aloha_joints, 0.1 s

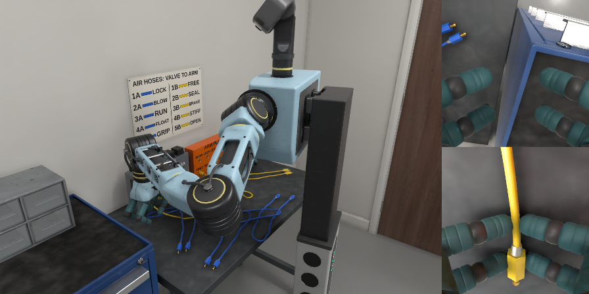R joints 5 67 -36 84 67 -59 26, 358 -463 813, 0 0 -100, 96 -29 0, 3, tips 19 -9 110, 19 10 110, -19 15 109, -19 -13 109. L joints -39 64 33 135 69 -97 -62, 302 371 1030, 0 0 -100, 0 100 0, 34, tips 19 25 110, 19 -25 109, -19 -25 109, -19 25 110. Torso joints 832. Base. Camera -229 940 1549, 43 -82 -37, -89 -46 -2
[-0.688, 1.119, 0.569, 2.353, 1.206, -1.693, -1.080, 0.30, 0.019, 0.025, 0.110, 0.019, -0.025, 0.109, -0.019, -0.025, 0.109, -0.019, 0.025, 0.110, 0.083, 1.167, -0.637, 1.473, 1.164, -1.033, 0.454, 0.03, 0.019, -0.009, 0.110, 0.019, 0.010, 0.110, -0.019, 0.015, 0.109, -0.019, -0.013, 0.109, 0.832, 0.000, 0.000, 0.000]

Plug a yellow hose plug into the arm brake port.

[-0.687, 1.121, 0.569, 2.353, 1.207, -1.693, -1.079, 0.31, 0.019, 0.026, 0.110, 0.019, -0.025, 0.109, -0.019, -0.026, 0.110, -0.019, 0.026, 0.110, 0.087, 1.161, -0.639, 1.467, 1.160, -1.034, 0.453, 0.00, 0.019, 0.003, 0.099, 0.019, -0.008, 0.093, -0.019, -0.004, 0.094, -0.019, 0.005, 0.094, 0.832, 0.000, 0.000, 0.000]
